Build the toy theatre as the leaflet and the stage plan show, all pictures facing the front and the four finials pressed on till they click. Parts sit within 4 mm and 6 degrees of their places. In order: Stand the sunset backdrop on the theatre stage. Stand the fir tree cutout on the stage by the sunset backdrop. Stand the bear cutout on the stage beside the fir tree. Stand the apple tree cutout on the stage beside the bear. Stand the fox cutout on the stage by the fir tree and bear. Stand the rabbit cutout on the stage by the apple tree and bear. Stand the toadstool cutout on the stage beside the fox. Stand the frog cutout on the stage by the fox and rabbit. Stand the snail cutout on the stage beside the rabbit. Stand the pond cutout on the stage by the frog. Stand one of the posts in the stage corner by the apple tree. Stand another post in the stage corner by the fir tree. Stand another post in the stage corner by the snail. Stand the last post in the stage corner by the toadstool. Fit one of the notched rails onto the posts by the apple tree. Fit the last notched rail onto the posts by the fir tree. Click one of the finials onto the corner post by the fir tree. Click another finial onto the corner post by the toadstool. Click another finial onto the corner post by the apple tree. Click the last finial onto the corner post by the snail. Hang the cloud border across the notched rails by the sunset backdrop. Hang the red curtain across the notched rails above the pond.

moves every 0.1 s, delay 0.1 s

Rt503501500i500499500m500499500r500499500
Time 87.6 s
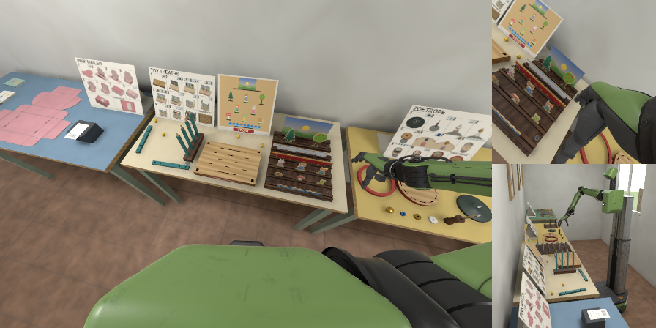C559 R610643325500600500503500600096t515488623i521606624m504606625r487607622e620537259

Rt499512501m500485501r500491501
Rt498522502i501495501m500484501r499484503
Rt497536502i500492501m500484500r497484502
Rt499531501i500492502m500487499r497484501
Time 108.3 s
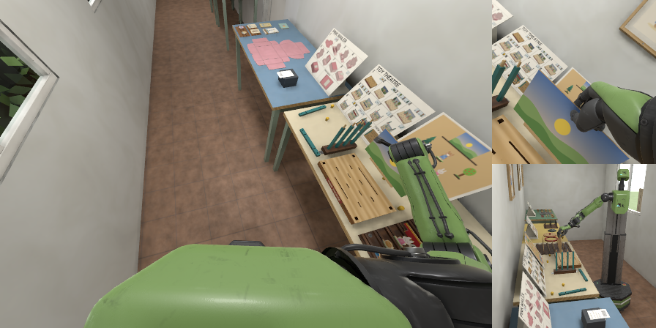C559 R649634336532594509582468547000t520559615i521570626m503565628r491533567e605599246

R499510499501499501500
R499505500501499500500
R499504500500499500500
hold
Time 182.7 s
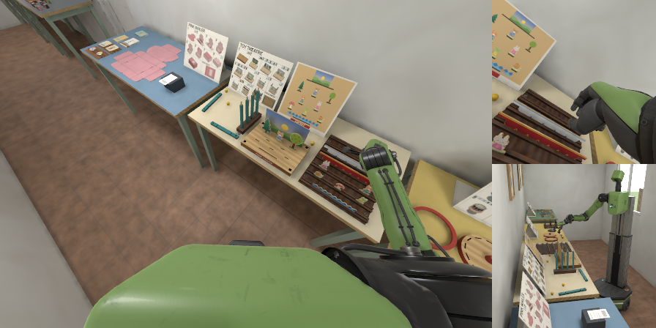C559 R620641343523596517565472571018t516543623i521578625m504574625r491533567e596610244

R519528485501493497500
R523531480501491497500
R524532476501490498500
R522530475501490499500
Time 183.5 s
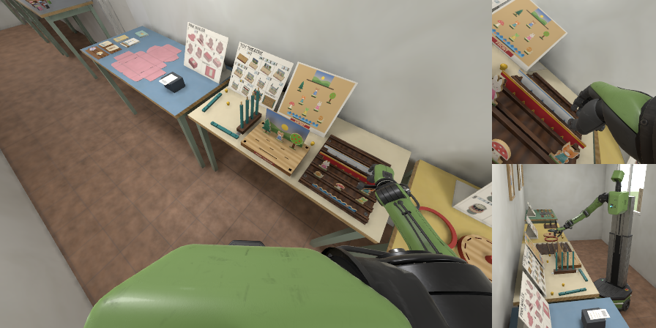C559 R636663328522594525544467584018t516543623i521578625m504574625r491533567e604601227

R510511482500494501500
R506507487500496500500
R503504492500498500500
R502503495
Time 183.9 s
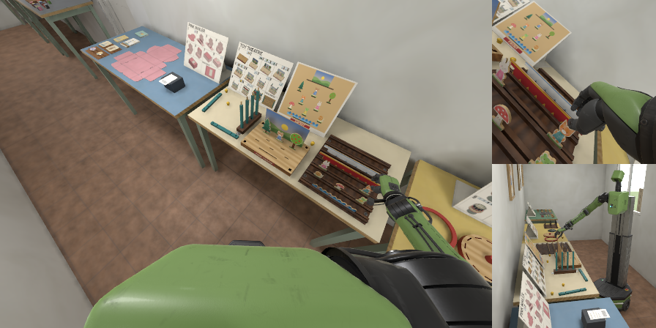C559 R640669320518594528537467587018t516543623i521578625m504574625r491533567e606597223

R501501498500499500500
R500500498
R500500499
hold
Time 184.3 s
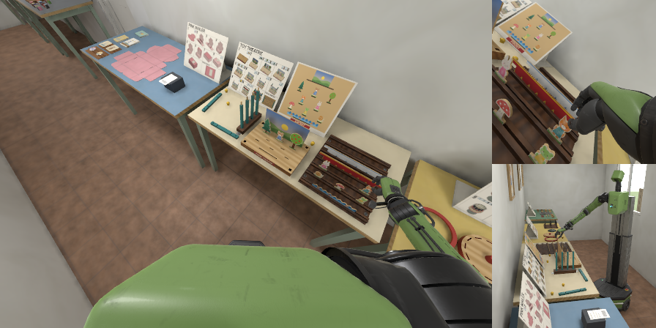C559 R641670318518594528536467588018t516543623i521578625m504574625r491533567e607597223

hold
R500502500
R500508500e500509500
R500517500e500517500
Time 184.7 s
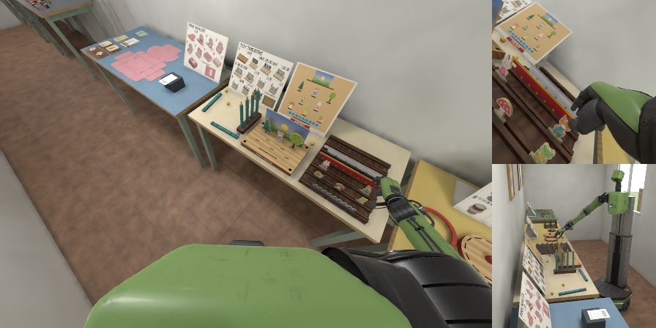C559 R641670318518594528536467588018t516543623i521578625m504574625r491533567e606597223

R500522501e500523500
R500522501e500522500
R500517500e502518499
R499509500e502509499
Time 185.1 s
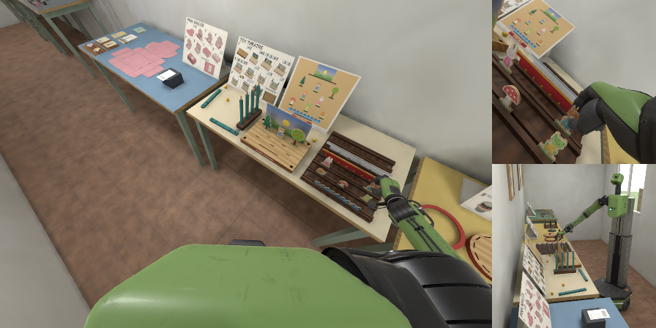C559 R641670318518594528536467587018t516543623i521578625m504574625r491533567e606596223

hold
hold
Rt501506498i500496500m500496500
Rt504518491i500493501m500494502
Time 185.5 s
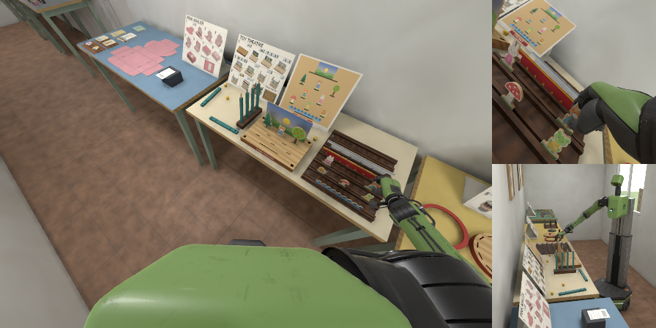C559 R641669318518594528536467588017t516543623i521578625m504574625r491533567e607596223

Rm500494501
Ri500493500m500493501
R500500500t502508495i500491499m500491499
Rt502511492i500491499m500491499
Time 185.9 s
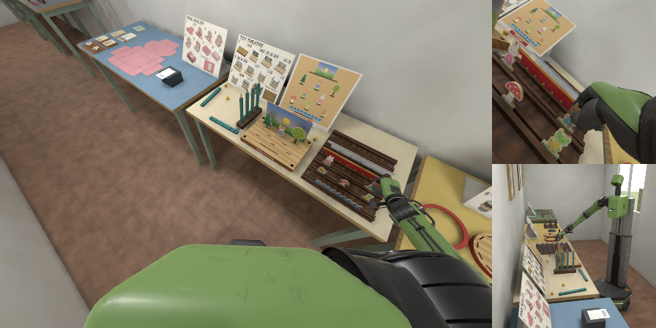C559 R641670318518594528536467588000t519557617i521572626m504567627r491533567e607597223

Rt502514489i500491499m500491498
Rt502517486m500490497
Rt502520485
Rt501520486
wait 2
R500498500
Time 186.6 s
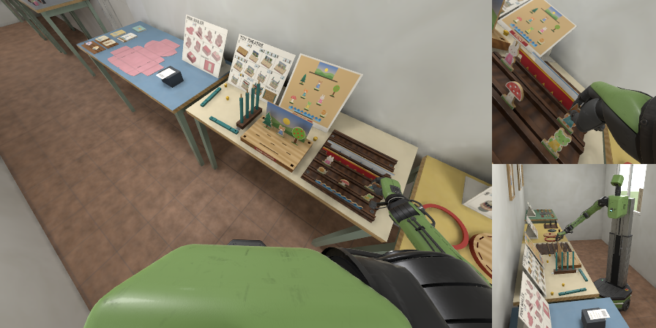C559 R641670318518594528536467588000t520559615i522571627m503564628r491533567e607596223

R500491501e500491500
R500483501e499484501
R500478501e498480501
R500481500e498482501
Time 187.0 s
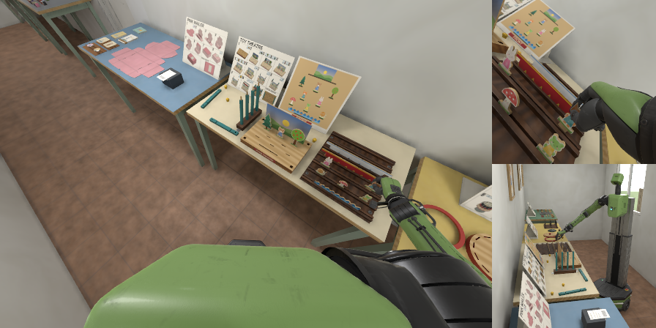C559 R641669318518594528536467588000t520559615i522572627m503565628r491533567e607597222

R500489500e499489500
hold
hold
hold
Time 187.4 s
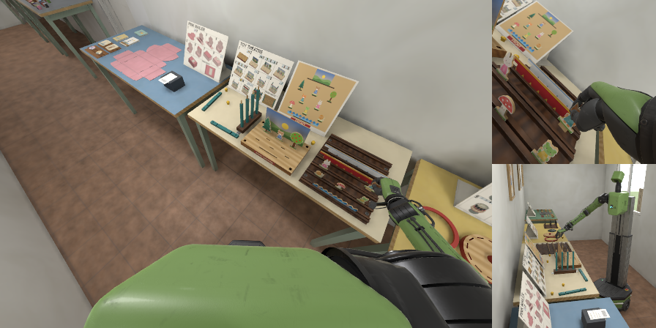C559 R641670318518594528536467588000t520559615i522572627m503565628r491533567e607597223

hold
hold
R494495498499502501500
R488491495497504502500
R481485492495505503500
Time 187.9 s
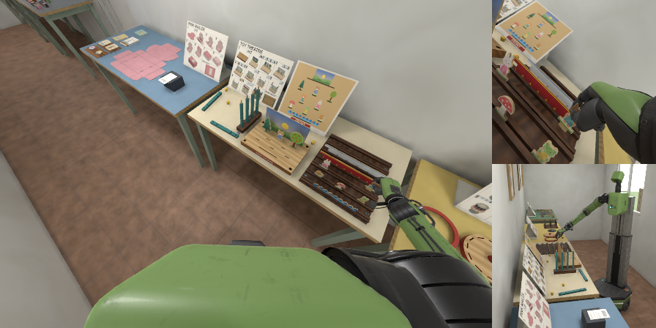C559 R640669318517595527537468587000t520559615i522572627m503565628r491533567e607596222

R476481489494507503500
R473478487494507502500
R472478485494508501500
R472478484494507501500
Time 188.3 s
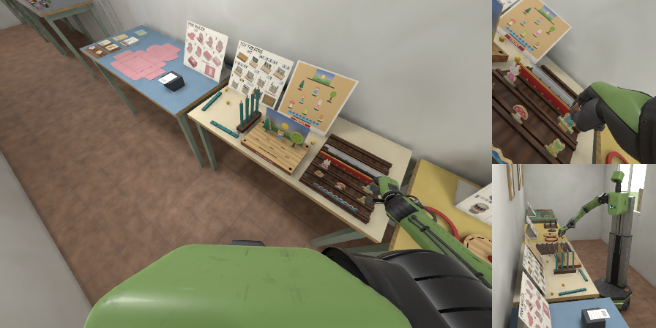C559 R631662314516597518546476586000t520559615i522572627m503565628r491533567e613586220

R473479484495507500500
R476482485496506499500
R480485487497505499500
R486489490498503500500
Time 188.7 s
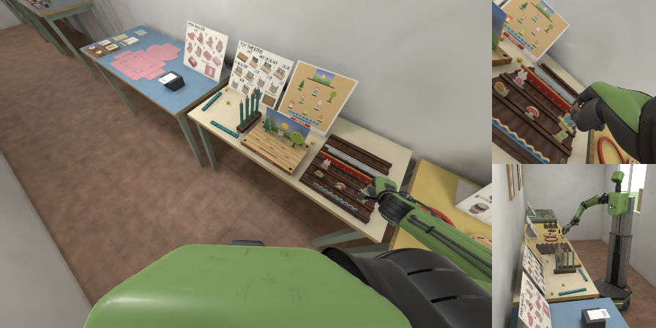C559 R620653308518598510554482582000t520559615i522572627m503565628r491533567e618575221

R491493493499502500500
R495497495
R497498497
R498499498
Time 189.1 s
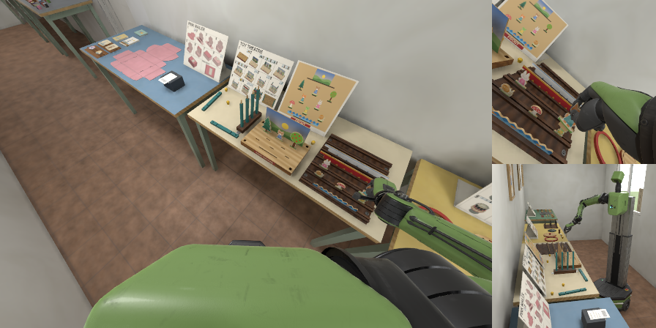C559 R616650305518598508557483580000t520559615i522572627m503565628r491533567e620570223

hold
R499500499500500500500
hold
hold
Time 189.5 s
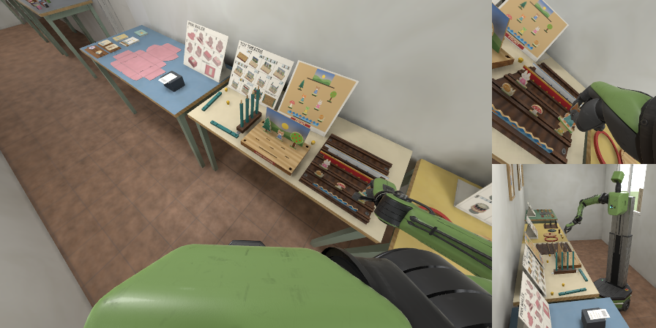C559 R616650304518598508557483580000t520559615i522572627m503565628r491533567e620569223

hold
B500500502
B500500508
B500500518
B500500529
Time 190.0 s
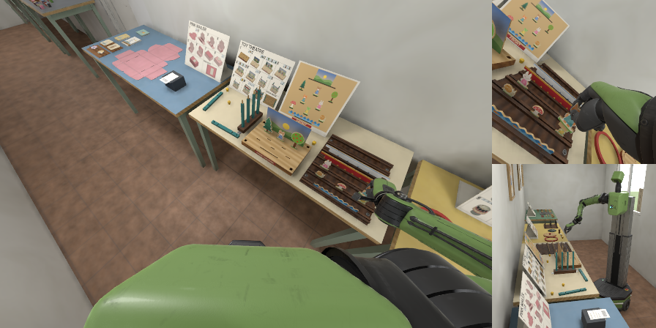C559 R615650304518598508557483580000t520559615i522572627m503565628r491533567e620569223

B500500539
R499500501 B500500547
B500500555
B500500562
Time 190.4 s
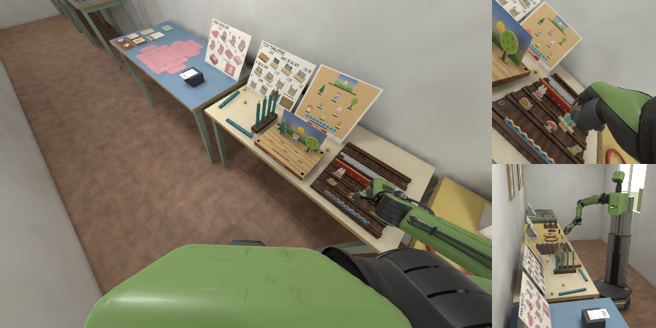C559 R615650304518598508557483580000t520559615i522572627m503565628r491533567e620569221

R499499501 B500500569
B500500574
R499500501 B500500579
B500500582
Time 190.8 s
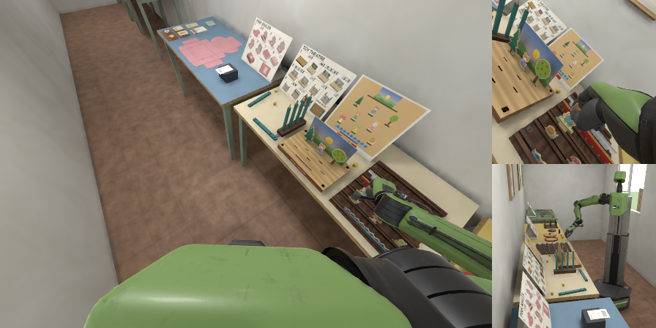C559 R615650305518598508557483580000t520559615i522572627m503565628r491533567e620570219

B500500585
B500500585
B500500586
B500500584
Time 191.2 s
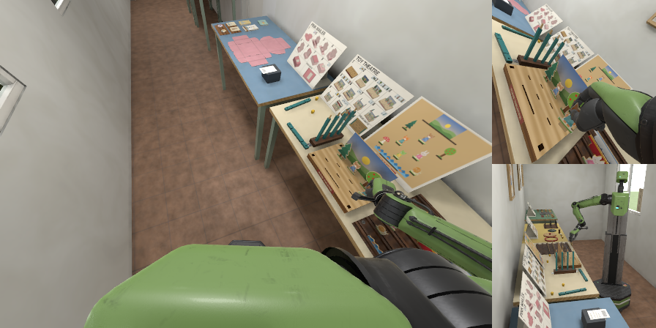C559 R615650305518598508557483580000t520559615i522572627m503565628r491533567e620570219

B500500581
B500500577
B500500574
B500500568
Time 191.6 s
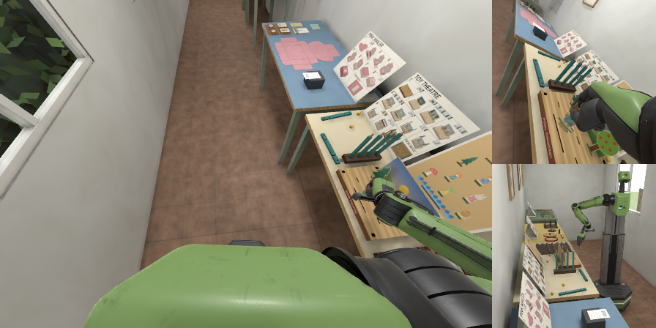C559 R615650305518598508557483580000t520559615i522572627m503565628r491533567e620570219

B500500560
B500500552
B500500544
R500499499 B500500535
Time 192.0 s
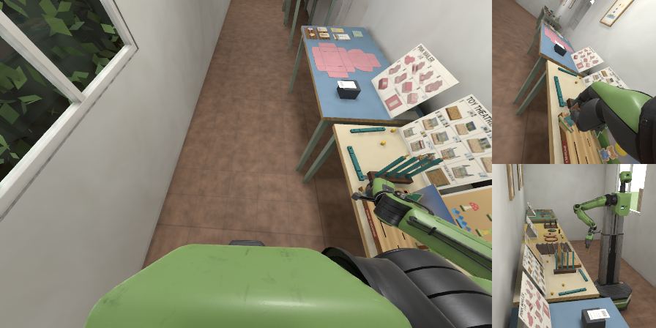C559 R615650305518598508557483580000t520559615i522572627m503565628r491533567e620570220

B500500525
B500500516
R501500499
hold
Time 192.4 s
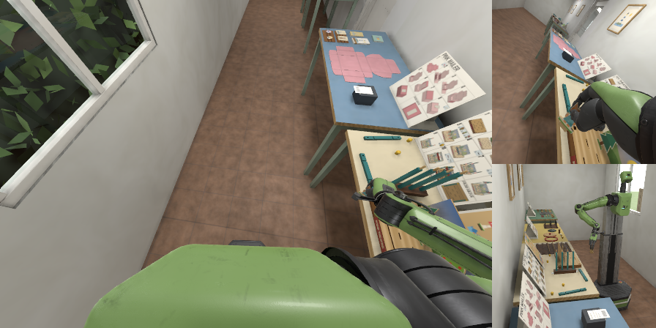C559 R615649304518598508557483580000t520559615i522572627m503565628r491533567e620569223

hold
hold
hold
hold
R500496500e500497500
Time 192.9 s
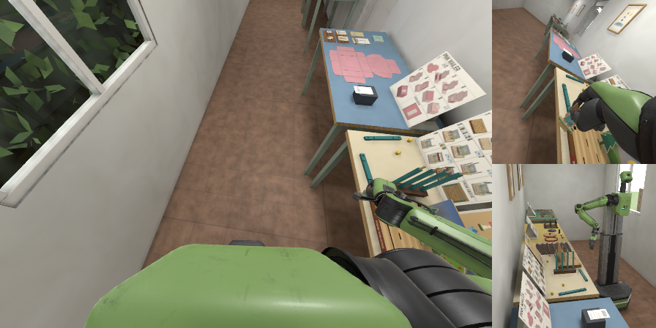C559 R616650304518598508557483580000t520559615i522572627m503565628r491533567e620569223

R500493500e500493500
R500493500e500494500
hold
hold
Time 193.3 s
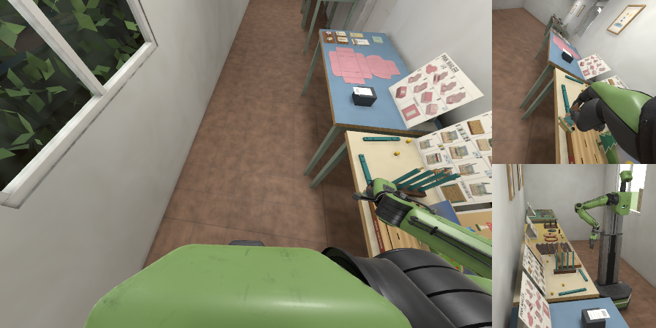C559 R616650304518598508557483580000t520559615i522572627m503565628r491533567e620569224

hold
R510505497500504500500
R521510493501509500500
R533515490501514500500
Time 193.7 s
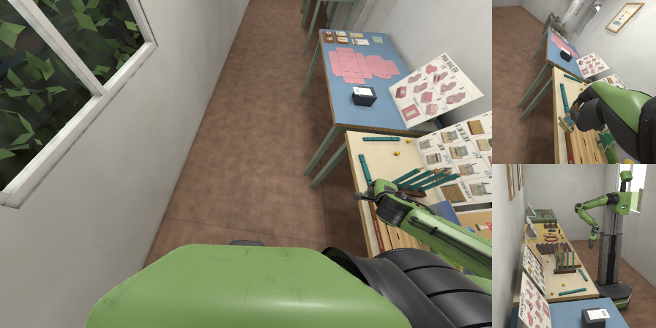C559 R618651303519598507560483578000t520559615i522572627m503565628r491533567e620569223

R541518487502516499500
R545520484502518499500
R546519483502518499500
R545518482503519499500
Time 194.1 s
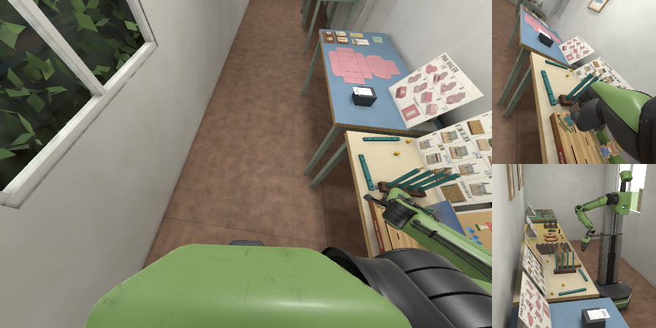C559 R635659297520598505576481562000t520560615i522572627m503565628r491533567e618575220

R544516481503519498500
R543514479503518498500
R541513479503517498500
R535511480503515498500
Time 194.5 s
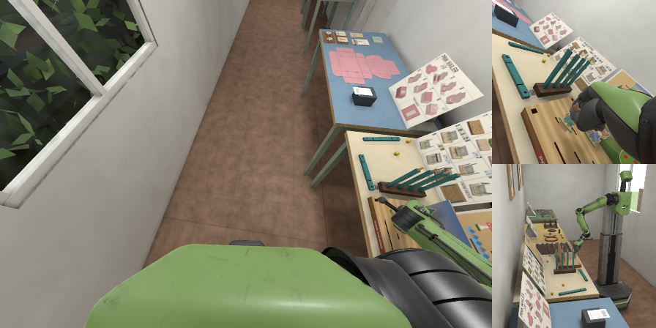C559 R653666289523597503589477539000t520560615i522572627m503565628r491533567e614582217

R528508484502513498500
R520505488501509498500
R513503492501506499500
R508501495501503499500
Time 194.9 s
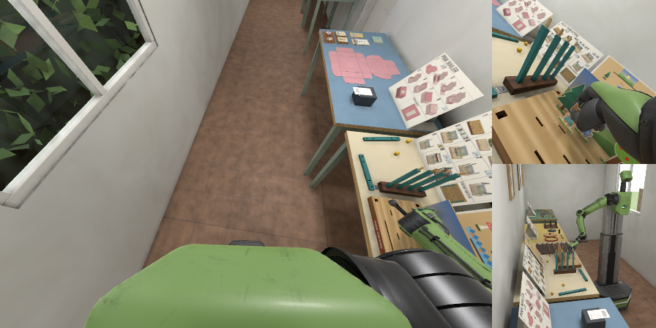C559 R664670282525597502594475523000t520560615i522572627m503565628r491533567e612587218

R504500497501502499500
R502500498
hold
hold
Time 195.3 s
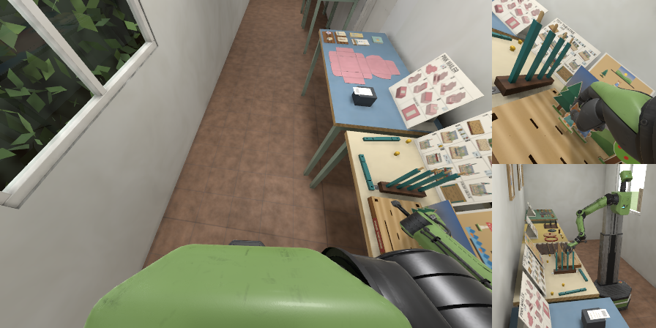C559 R666670281526597502595474520000t520560615i522572627m503565628r491533567e612587218

hold
R500500500
hold
R500503500e500504500
R500506500500501500500
R500507500e499508500
R500503500500500500500
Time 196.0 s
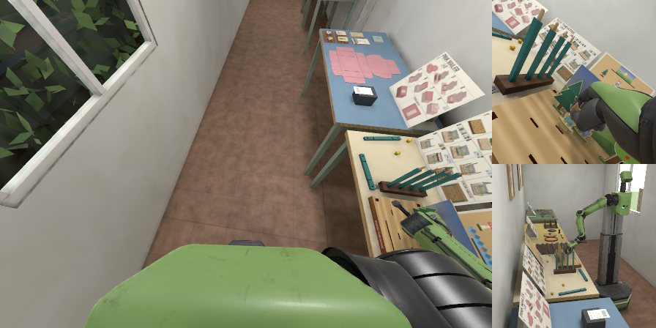C559 R666670281526597502595474520000t520560615i522572627m503565628r491533567e612587218

R499501500
hold
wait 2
R499500501
R498500501
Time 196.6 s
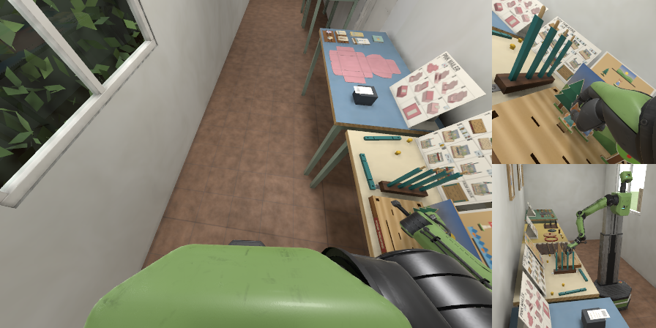C559 R666670281526597502595474520000t520560615i522572627m503565628r491533567e611588218

hold
hold
hold
R499499500
hold
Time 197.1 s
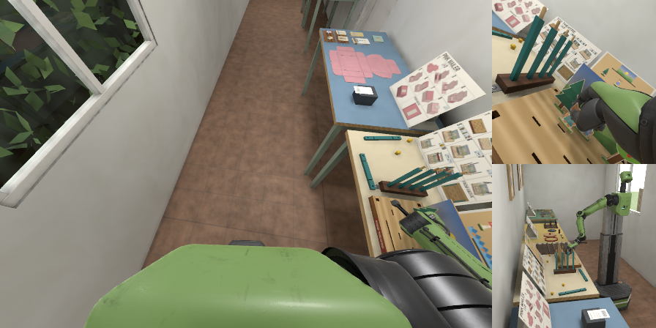C559 R665670282526597502595474520000t520560615i522572627m503565628r491533567e611588218

hold
R500501500
hold
hold
hold
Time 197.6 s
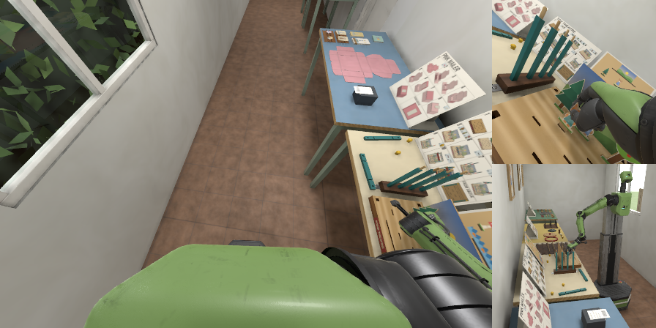C559 R665670282526597502595475520000t520560615i522572627m503565628r491533567e611588218

hold
hold
R499499501
hold
hold
hold
R500499500
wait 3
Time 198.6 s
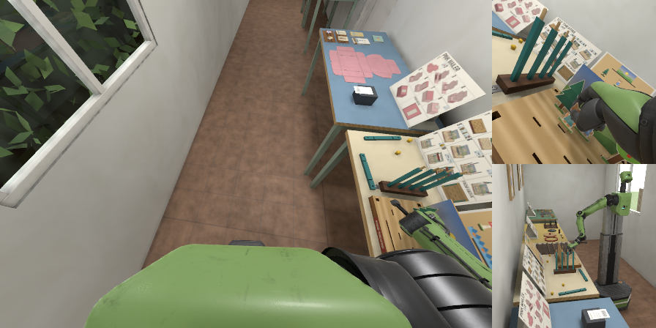C559 R665670282526597502595474520000t520560615i522572627m503565628r491533567e611588218

R500501500
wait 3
R499499500
R499498500
hold
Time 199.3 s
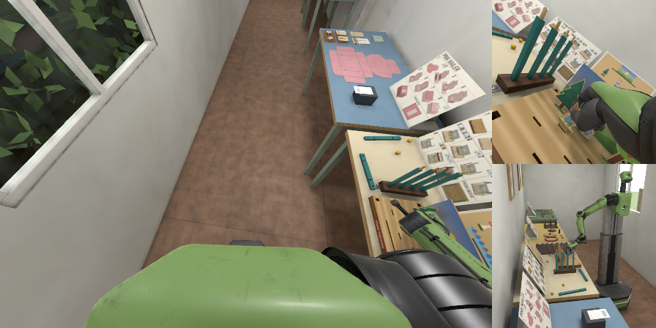C559 R665670282526597502595474520000t520560615i522572627m503565628r491533567e611588218

R500500499
R500501499
hold
hold
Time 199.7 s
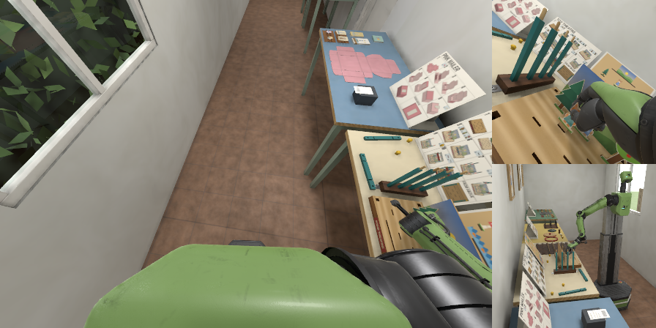C559 R665670282526597502595474520000t520560615i522572627m503565628r491533567e611588218

hold
R500501500
R500504500e500504500
R500506500e501506500
hold
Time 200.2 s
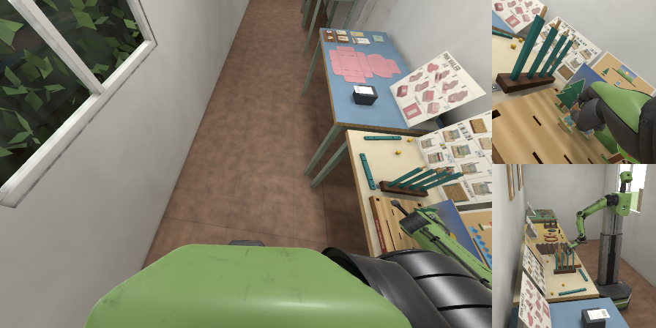C559 R665670282526597502595474520000t520560615i522572627m503565628r491533567e611587218

hold
hold
R499501500
R499505500e499506500
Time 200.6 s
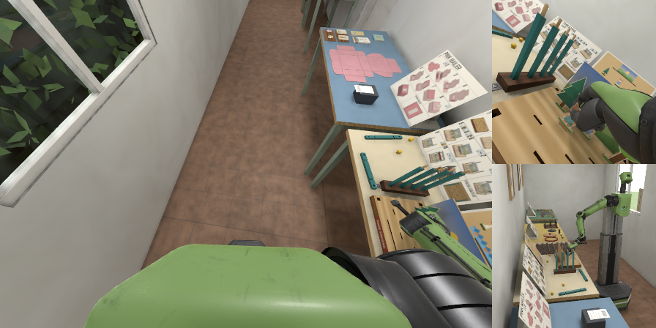C559 R665670282526597502595474520000t520560615i521572627m503565628r491533567e612587218

R499508500e500509500
R500507500
hold
hold
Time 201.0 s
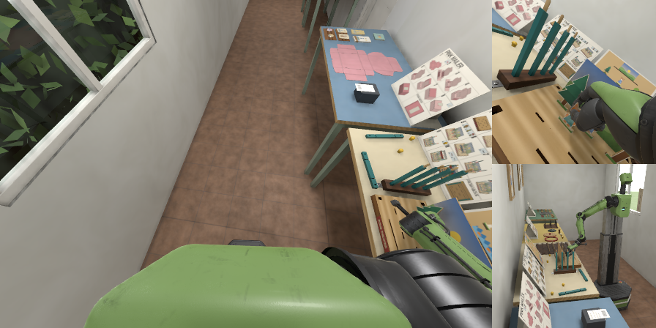C559 R665670282526597502595474520000t520560615i521572627m503565628r491533567e611587218

hold
Rt497488506i500504500m500508500
Rt493472511i500506500
R499501500t492468511i500508500m500507499
Ri500504500m500506500
